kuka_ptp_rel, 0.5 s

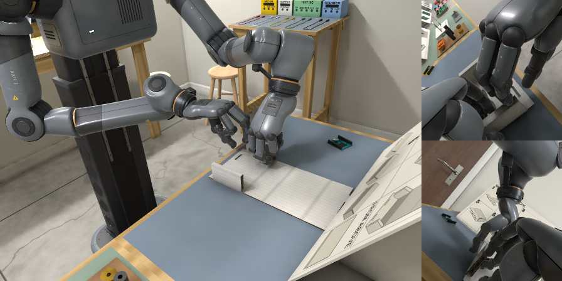R joints -6 12 -48 107 -54 -41 62, 501 20 44, 57 12 -81, 79 17 58, 30, tips 17 24 124, 26 71 125, 6 69 125, -13 40 66. L joints 36 14 -28 86 50 -91 -47, 568 40 24, 0 20 -98, -3 98 20, 19, tips 17 -29 124, 25 -65 125, 6 -65 124, -13 -41 66. Torso joints 689. Base. Camera 884 -459 418, -60 61 -52, 74 66 -8

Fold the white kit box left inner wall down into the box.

R: PTP_REL {A1 0.24, A2 -0.05, A3 -0.28, A4 1.77, A5 1.48, A6 -1.44, A7 -1.97}
R: GRIP(24.1)
R: SET_index({index_x 0.0, index_y -2.3, index_z -0.3})
L: PTP_REL {A1 -0.73, A2 0.07, A3 1.11, A4 0.76, A5 1.07, A6 0.47, A7 -0.65}
L: GRIP(13.9)
L: SET_thumb({thumb_x 0.4, thumb_y -4.1, thumb_z -0.5})
L: SET_index({index_x 0.1, index_y 1.5, index_z -0.4})
L: SET_middle({middle_x 0.0, middle_y 2.8, middle_z -0.5})
